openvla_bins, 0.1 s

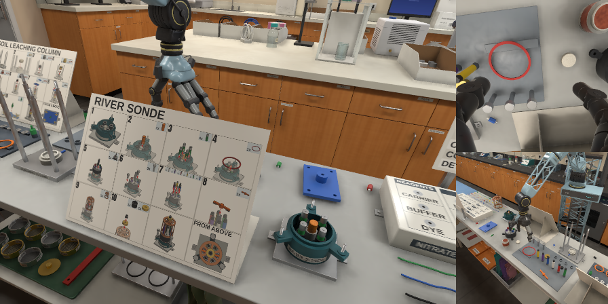R -163 -119 817, -5 86 51, 86 30 -42, 117, tips 0 -71 176, 30 125 157, 0 69 178, -30 124 157. Base. Camera 480, 6 -86 -51

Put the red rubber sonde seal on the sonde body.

117 134 136 128 132 130 197 128 128 128 128 128 128 128 128 128 128 128 128 128 128 128
